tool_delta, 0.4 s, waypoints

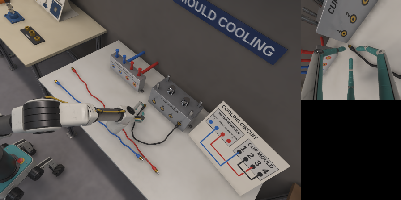R 112 976 616, 44 58 68, -32 81 -49, 43, tips 0 -28 200, 24 14 200, -24 14 199. Base. Camera 1030, 14 81 57, 98 -18 0

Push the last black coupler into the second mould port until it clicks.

R497505503500500500501t500500500i500500500m501499500 B500500500
